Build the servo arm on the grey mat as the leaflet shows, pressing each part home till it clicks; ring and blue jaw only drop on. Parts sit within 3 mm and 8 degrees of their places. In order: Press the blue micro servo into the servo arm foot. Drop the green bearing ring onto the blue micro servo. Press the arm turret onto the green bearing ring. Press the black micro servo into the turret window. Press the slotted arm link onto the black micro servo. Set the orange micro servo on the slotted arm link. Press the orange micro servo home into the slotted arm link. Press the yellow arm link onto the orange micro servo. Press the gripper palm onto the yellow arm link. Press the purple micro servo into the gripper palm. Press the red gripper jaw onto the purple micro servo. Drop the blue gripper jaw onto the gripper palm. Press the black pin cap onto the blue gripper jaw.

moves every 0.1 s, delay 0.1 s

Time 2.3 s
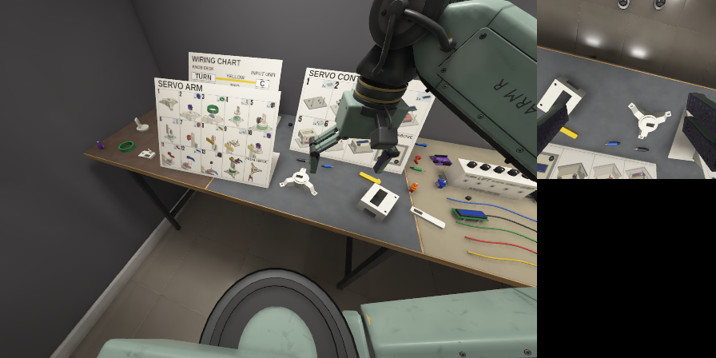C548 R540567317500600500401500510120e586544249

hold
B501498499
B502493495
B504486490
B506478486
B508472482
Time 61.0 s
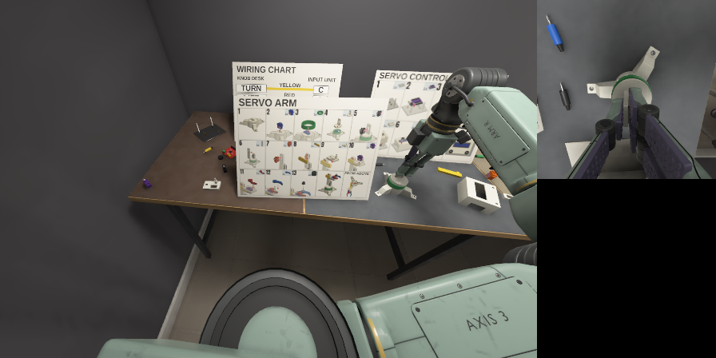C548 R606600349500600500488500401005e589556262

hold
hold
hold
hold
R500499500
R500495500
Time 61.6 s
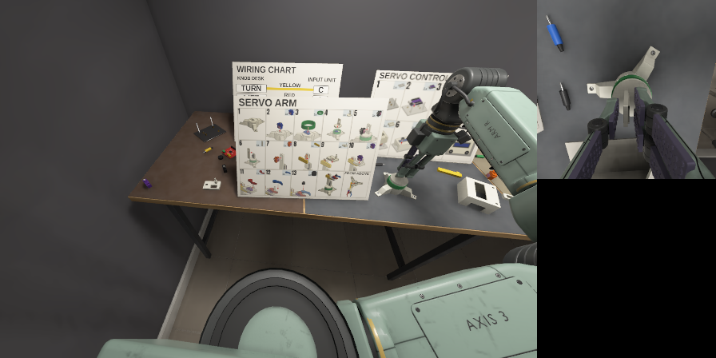C548 R606600349500600500488500401017e589556262

R500490500
R500485500
R500481499500499500500
R499478495500497500500
R499477488500493500505
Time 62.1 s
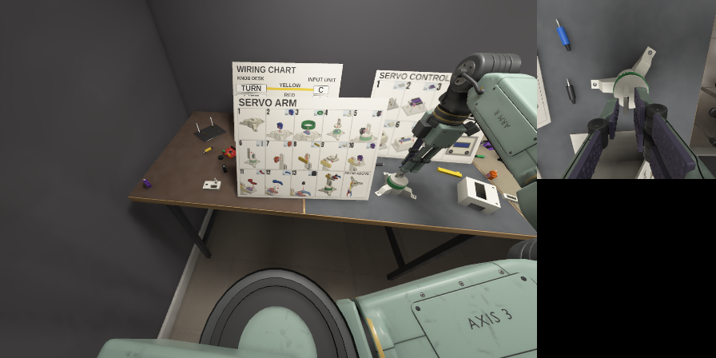C548 R606592349500600500489500401017e588553263

R498480476500485500500
R496485463500476500500
R495489450500469500500
R493491444499464500500e497493445
R491493444499461500500e494494446
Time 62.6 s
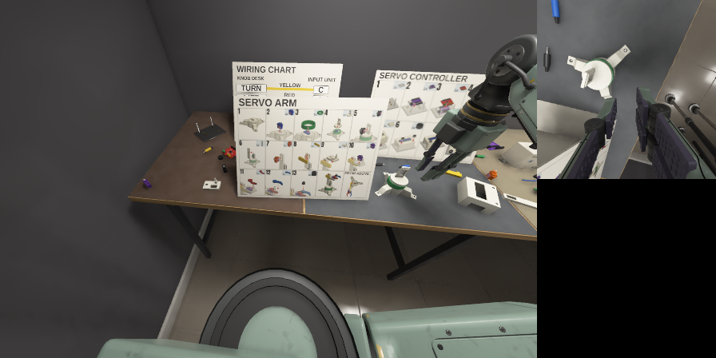C548 R604584330501600501529501404022e588550248

R484494452499461500500e489490452
R473496464499460501500e490494462
R461497479499460501500
R451499494499461501500
R443500504499461501500e498494502
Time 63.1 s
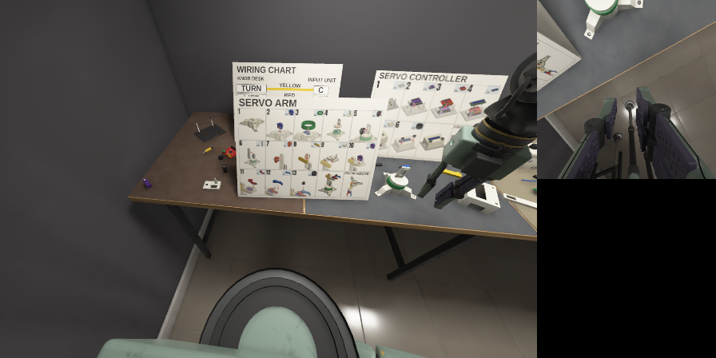C548 R590581311501600501586500448022e584547225

R440500508499462501500e498489508
R438500508499461501500e502495516
R438501508500461501500
R437501509500460501500
R439500509500461501500
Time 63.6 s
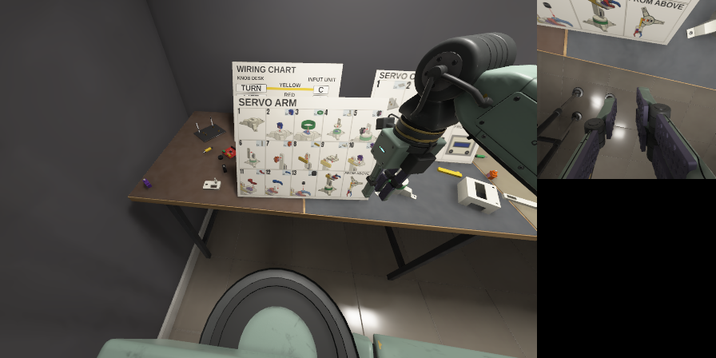C548 R558581315501600501598499517022e584545231

R438500509499461501500
R439500508499462501500
R437500508500460501500
R439500508500461501500
R437501508500460501500
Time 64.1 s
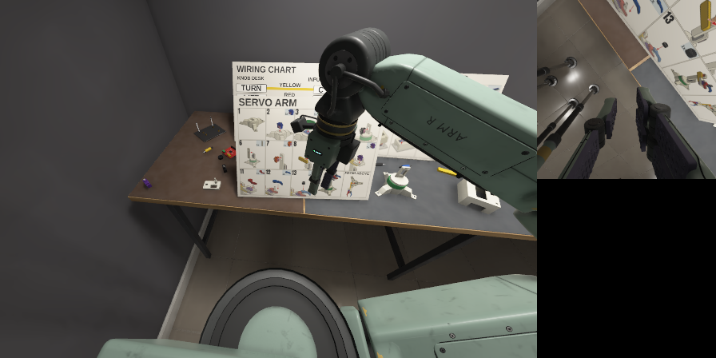C548 R526581319501600500562499578022e586545254

R437501508500461501500
R439500508500462501500
R439500509499461501500
R438500509499461501500
R437500508500461501500
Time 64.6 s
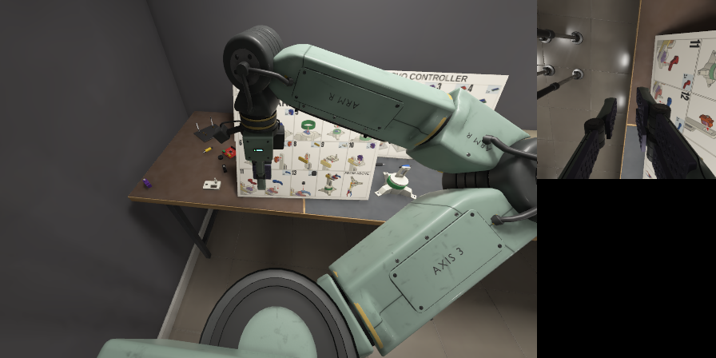C548 R493581323501600500495500600022e575543287

R438500508500461501500
R441501509500462501500
R444502513500461501500
R455506520501461501500e458512536
R469511530500461501500e469517527
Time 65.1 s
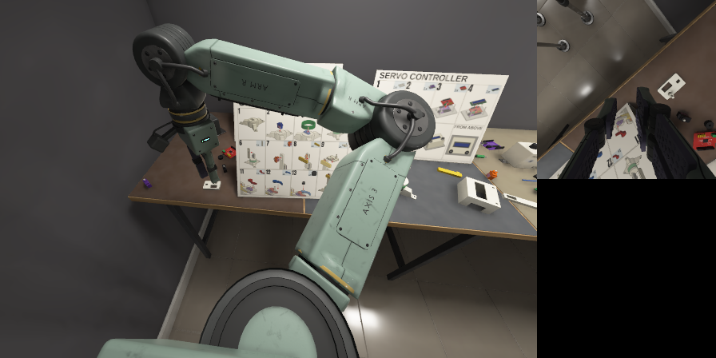C548 R462581329501600499430501571022e550543316

R484517542500461501500e483513515
R496522551500461501500e493513509
R503523554501462501500e497509505
R506524554501464501500e495513507
R507525550501467501500e496519508
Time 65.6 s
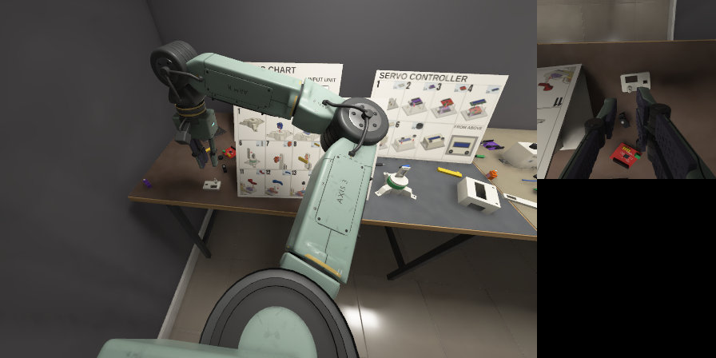C548 R456591352501600499400501507022e540550325

R505525539501474501500
R504523526502482500500
R503519516502490500500
R502513507
R501508503
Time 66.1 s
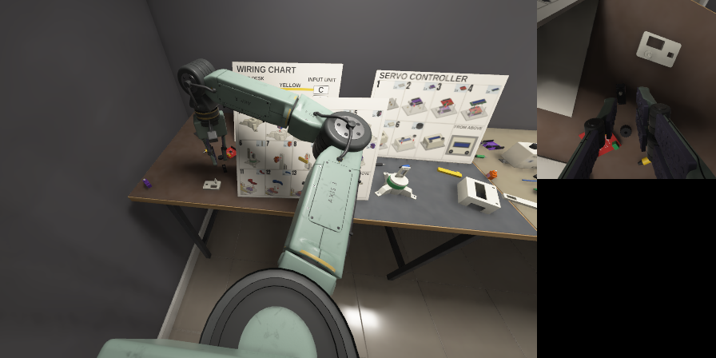C548 R458603368500600500404500471022e538559329

R500503500500500500500
R500501500
hold
hold
R503501500500497500500
R505502499501495500500
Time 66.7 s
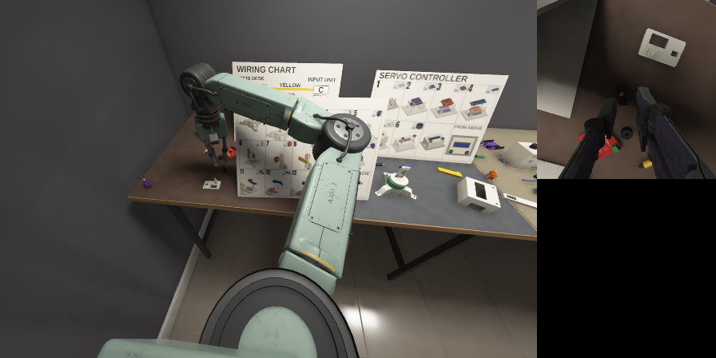C548 R458604368500600500404500471022e538560329

R504503499501495500500
R503504500500497500500
R502509500
R501513500
R500513500
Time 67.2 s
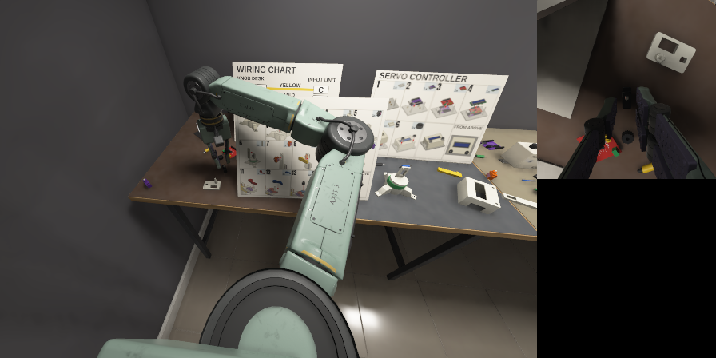C548 R460607368500600500406500465022e540561328

R500512500500499500500
R500508500
R500504500
hold
hold
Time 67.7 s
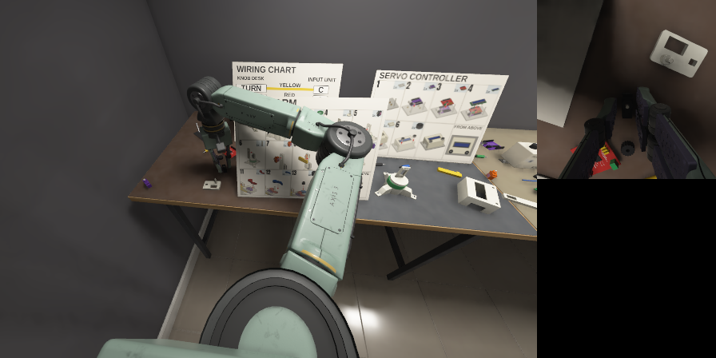C548 R460612368500600500407500464022e541564329

R500500500500500500478
hold
hold
hold
hold
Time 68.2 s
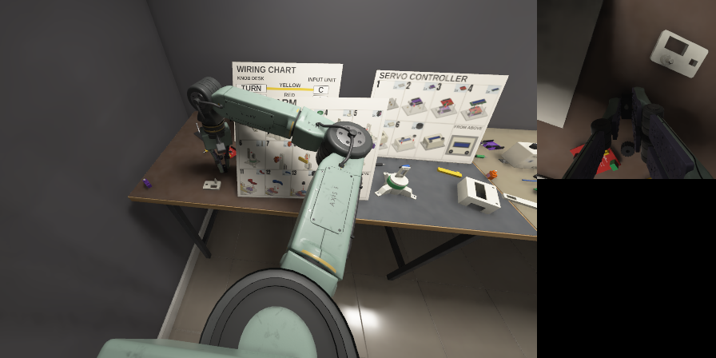C548 R460612368500600500407500464012e541564329

hold
hold
hold
R500497500
R499494500
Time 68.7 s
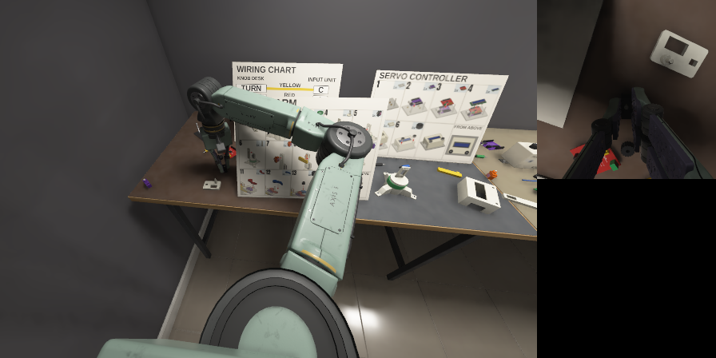C548 R460612368500600500407500464011e541564329

R499488500
R497484498
R491482493
R483481486
R473483479
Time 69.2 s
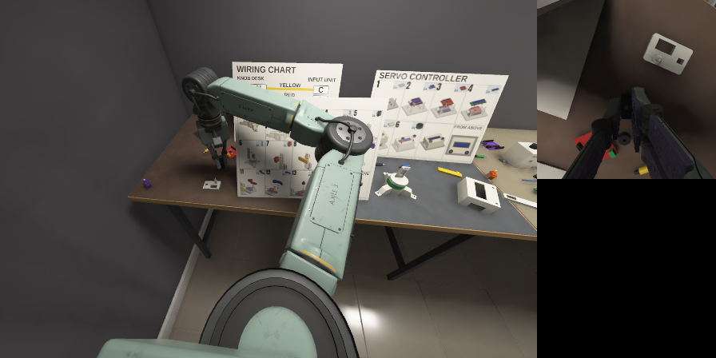C548 R458606366500600500407500464011e539561329

R464485472
R459487468
R458487467
R458488466
R456487465
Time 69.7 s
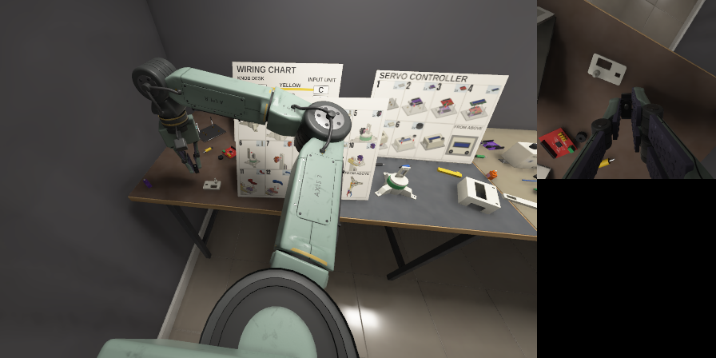C548 R440597352500600501407501464011e526554332

R457488466
R457487467
R457488467
R458488467
R462489470
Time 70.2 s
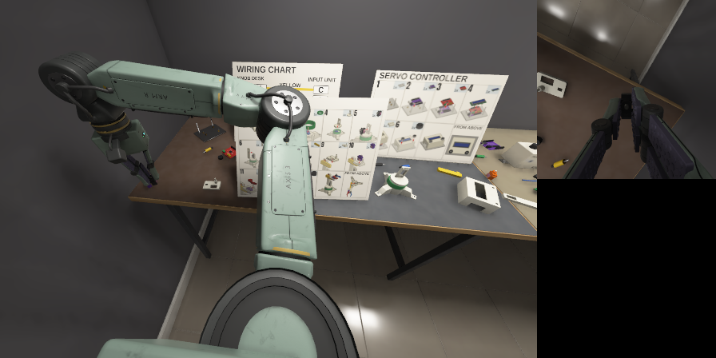C548 R416590333500600500407501464011e504548333

R467490474
R476493481
R486496489
R494498496
hold
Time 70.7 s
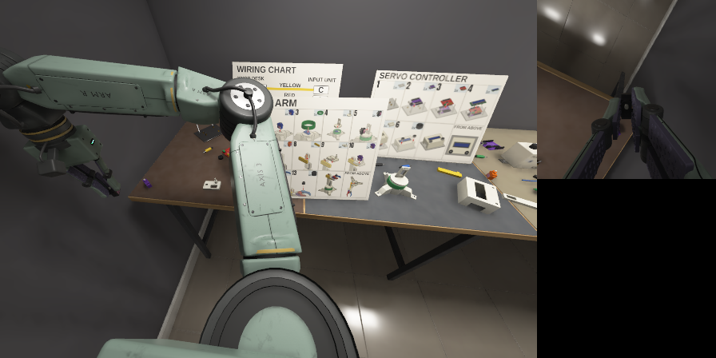C548 R401586321500600500407500464011e488544331

hold
hold
hold
B500498500
B500496500
B500494500
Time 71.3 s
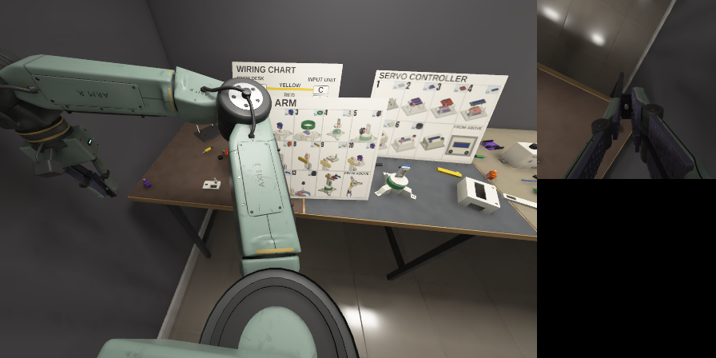C548 R400586321500600500407500464011e488544331

B500492500
B500490500
B500489500
B500487500
B500485500
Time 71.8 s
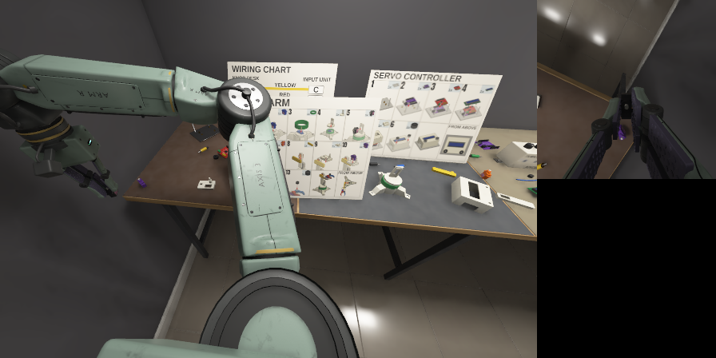C548 R400586321500600500407500464011e487544331

B500482500
B500480500
B500479500
B500478500
B500476500
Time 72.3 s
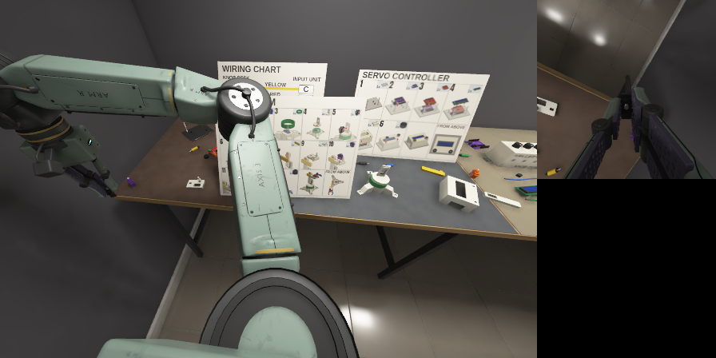C548 R400586321500600500407500464011e487544331

B500474499
B500472499
B500470500
B500469500
B500467500
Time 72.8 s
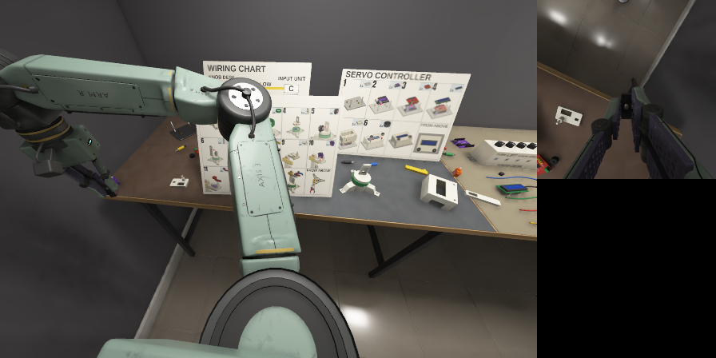C548 R400586321500600500407500464011e486544331

B500467500
B500465500
B500464500
B500462500
B500461499
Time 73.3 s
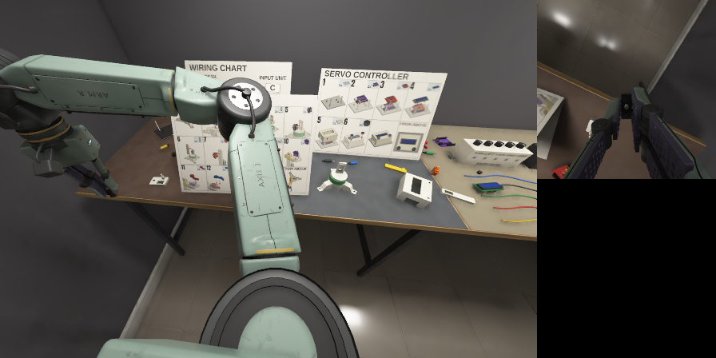C548 R400586321500600500407500464011e486544331

B500460499
B500458500
B500457500
B499456500
B499457500
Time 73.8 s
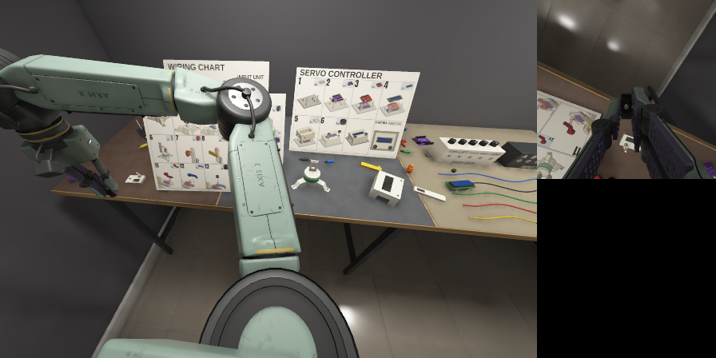C548 R400586321500600500407500464011e486544331

B500456500
B500456499
B500454499
B500453500
B500453500
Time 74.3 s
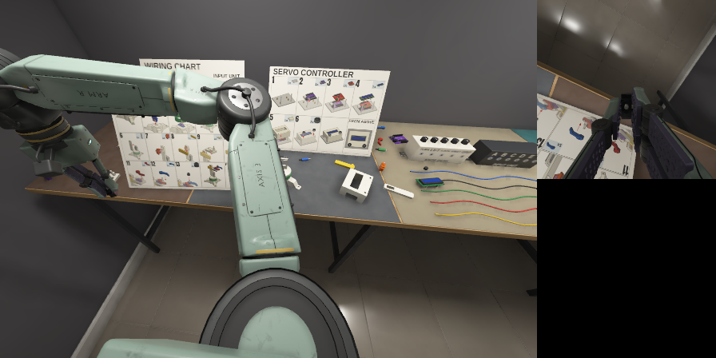C548 R400586321500600500407500464011e486544331

B500453500
B500453500
B500452500
B500454499
B500454499
